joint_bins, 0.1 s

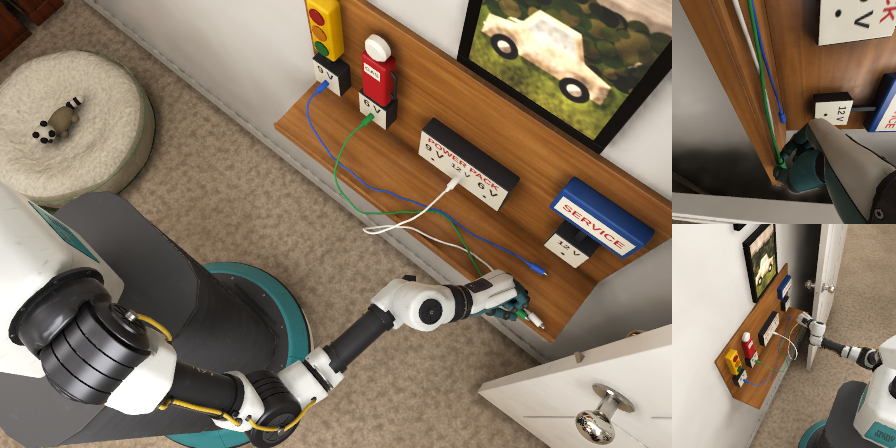R joints 8 28 79 -26 -37 10, 516 -541 14, 17 -72 -67, 98 4 21, 2, tips 14 34 125, 16 59 126, 7 44 72, -10 41 64, -21 40 57. Torso joints 349. Base. Camera 201 -484 1105, 18 27 -95, 69 -72 -7

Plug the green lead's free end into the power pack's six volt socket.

128 128 129 129 127 127 1 128 129 128 128 127 128 128 128 128 128 128 128 128 128 128 128 128 128 128
